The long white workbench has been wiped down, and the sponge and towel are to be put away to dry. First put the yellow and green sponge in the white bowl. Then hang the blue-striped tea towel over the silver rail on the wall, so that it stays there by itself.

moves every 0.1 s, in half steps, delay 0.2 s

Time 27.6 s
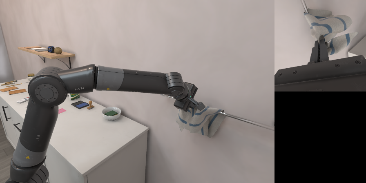C521 R567588419556562554455578457002e436544365

R503602505489492512500
R511600515490494510500
R521594527490494508500e556528505
R531588534492494508500
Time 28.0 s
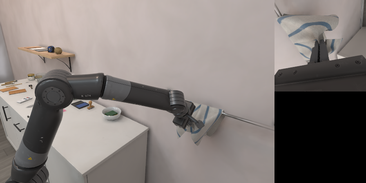C521 R568610420548570552452571449002e444547366

R539578544492494506500
R542568550493496505500
R537552545495496503500
R527536533
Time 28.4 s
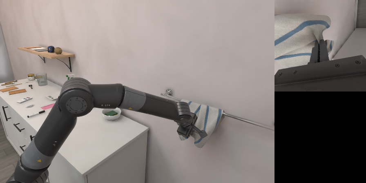C521 R576629430542576549451565442002e458556370

R515518516
R505504505500500500500
hold
hold
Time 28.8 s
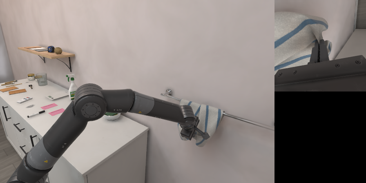C521 R579632433541576549451565442002e463560373

hold
hold
hold
hold
